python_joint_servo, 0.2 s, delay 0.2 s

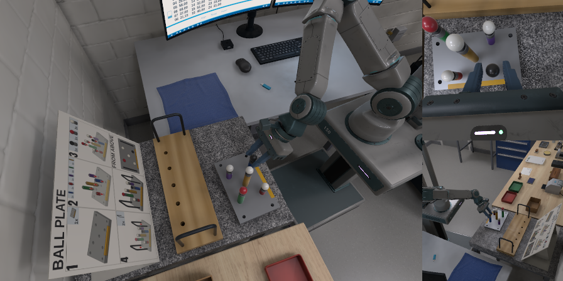R joints 68 52 85 131 80 -50 80, 546 -34 1004, 56 -4 -83, -7 -100 0, 34. Torso joints 549. Camera 793 221 1643, -20 -49 -85, -92 40 -2
arm.servo_j([1.191, 0.908, 1.491, 2.286, 1.397, -0.881, 1.393])
arm.gripper.move(0.034)
torso.move(0.549)

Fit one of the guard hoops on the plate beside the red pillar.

arm.servo_j([1.211, 0.898, 1.534, 2.275, 1.450, -0.894, 1.353])
